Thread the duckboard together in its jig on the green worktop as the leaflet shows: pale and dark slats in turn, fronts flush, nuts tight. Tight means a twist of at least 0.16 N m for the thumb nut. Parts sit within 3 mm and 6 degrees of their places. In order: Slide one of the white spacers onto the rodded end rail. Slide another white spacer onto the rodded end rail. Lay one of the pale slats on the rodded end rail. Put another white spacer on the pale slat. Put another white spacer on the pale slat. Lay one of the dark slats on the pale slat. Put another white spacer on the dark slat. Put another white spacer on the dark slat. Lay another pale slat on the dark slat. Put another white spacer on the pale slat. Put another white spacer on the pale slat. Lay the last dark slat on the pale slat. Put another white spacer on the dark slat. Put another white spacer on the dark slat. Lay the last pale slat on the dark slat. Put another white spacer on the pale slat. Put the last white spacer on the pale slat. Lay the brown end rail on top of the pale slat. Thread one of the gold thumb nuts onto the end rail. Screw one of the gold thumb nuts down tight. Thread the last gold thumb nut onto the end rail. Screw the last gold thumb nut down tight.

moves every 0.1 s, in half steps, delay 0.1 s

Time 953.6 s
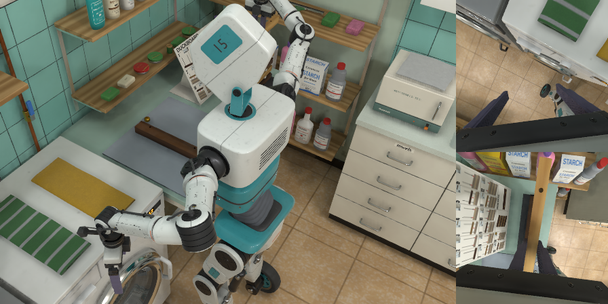C545 R542778716501600500585499448025e581740656 L428831443499600498492502600128e489731415

R500508500
R500510500e503496498
R499510498
R499508498
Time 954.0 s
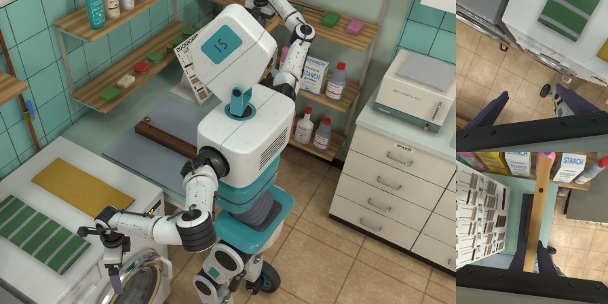C545 R542781716502600500585499448025e581741656 L428831443499600498492502600128e489731415

R500510500
R500510500
R500506500
hold
